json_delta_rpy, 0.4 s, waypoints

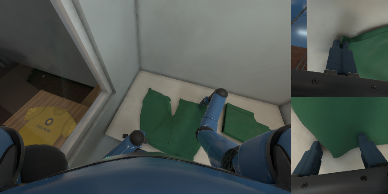R 513 -497 19, 10 -3 -99, 34 94 0, 68. L 253 28 26, 16 -6 -99, 93 -33 17, 3. Base. Head 0 57. Camera 100 0 811, 54 0 -84, 0 -100 0

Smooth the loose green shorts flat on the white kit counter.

{"right": {"position": {"x": 0.1, "y": -0.1, "z": -1.3}, "grip": 0.60}, "left": {"position": {"x": -0.1, "y": 0.0, "z": -0.2}, "rotation": {"roll": 0.0, "pitch": 0.1, "yaw": 0.0}, "grip": 0.02}, "head": {"pan": -0.1, "tilt": 0.0}}
